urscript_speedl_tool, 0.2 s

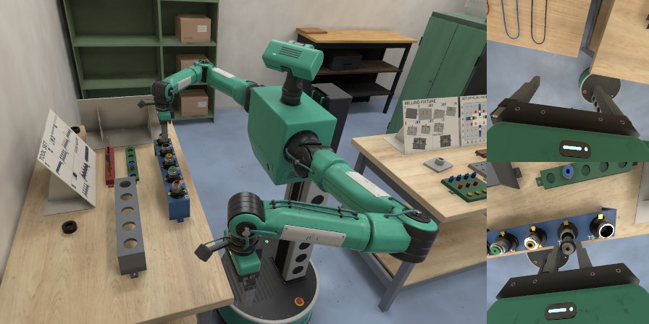R -295 749 1303, 0 100 0, -34 0 94, 32. L 43 653 475, 0 100 0, -34 0 94, 110. Base. Camera 960, 5 56 83, 100 -9 0

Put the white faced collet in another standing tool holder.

speedl(in_tool([-0.002, 0.000, 0.040, 0.00, 0.00, 0.00]), a=5) # right
rq_move(205) # right
speedl(in_tool([0.000, 0.000, 0.000, 0.00, 0.00, 0.00]), a=5) # left
rq_move(0) # left
set_base([0.000, 0.000, 0.00])
